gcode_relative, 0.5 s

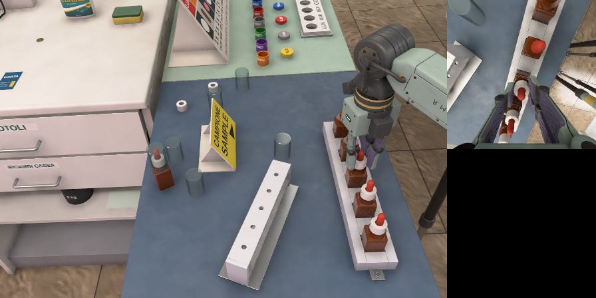R 469 80 97, 0 0 -100, -96 -27 0, 25. Base. Camera 697 639 715, 5 -70 -71, -100 1 -8

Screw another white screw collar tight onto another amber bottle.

G91 G1 X-0.3 Y-0.7 Z0.8 A-0.2 B-0.3 C-21.2 S22.6
